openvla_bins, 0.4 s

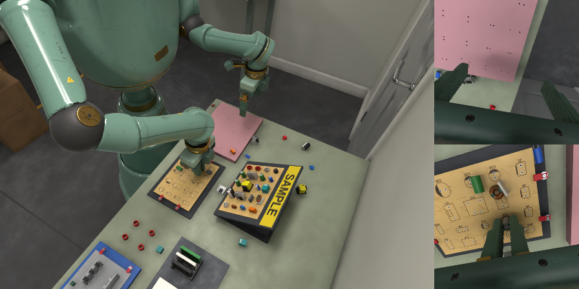R -54 77 897, -1 62 79, 52 -67 53, 11. L 115 -144 991, -1 62 79, 51 -67 54, 110. Base. Camera 1585, 1 -62 -79

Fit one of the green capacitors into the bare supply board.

128 128 127 128 128 128 24 128 128 128 128 128 128 255 128 128 128
